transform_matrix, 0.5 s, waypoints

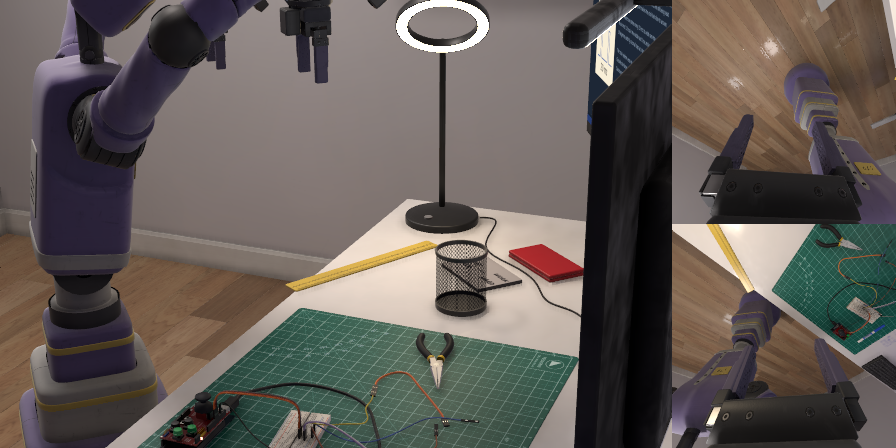R 335 -291 400, 0 0 -100, 0 -100 0, 68. L 319 259 308, 0 0 -100, 0 -100 0, 68. Camera -144 -1784 753, 30 89 -35, 94 -33 -3
right matrix: 1.000 0.000 -0.001 0.335 0.000 -1.000 -0.001 -0.291 -0.001 0.001 -1.000 0.400; gripper: 0.068
left matrix: 1.000 0.000 -0.001 0.319 0.000 -1.000 0.000 0.259 -0.001 0.000 -1.000 0.308; gripper: 0.068

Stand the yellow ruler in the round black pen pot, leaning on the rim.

right matrix: 1.000 0.000 -0.001 0.335 0.000 -1.000 -0.001 -0.290 -0.001 0.001 -1.000 0.379
left matrix: 1.000 0.000 -0.001 0.320 0.000 -1.000 0.000 0.258 -0.001 0.000 -1.000 0.287
